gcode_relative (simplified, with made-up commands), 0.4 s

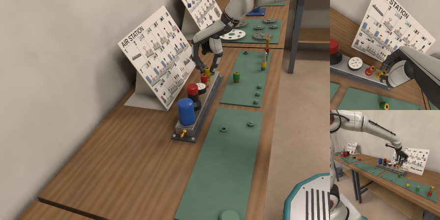R 664 -121 89, 0 1 -100, 99 -16 0, 16, tips 21 48 176, 34 84 178, 9 85 178, -14 58 83, -30 58 75. Base. Camera 396 801 598, 38 -72 -58, -92 -37 -13

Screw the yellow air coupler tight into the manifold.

G91 G1 X-0.2 Y0.8 Z0.2 A-0.1 B0.2 C-23.2 S1.0
M100 (thumb) -0.4 -3.0 1.1
M100 (index) 0.3 1.0 1.0
M100 (middle) 0.5 1.5 0.0
M100 (ring) -1.1 1.8 -1.5
M100 (little) -0.7 1.1 -2.0
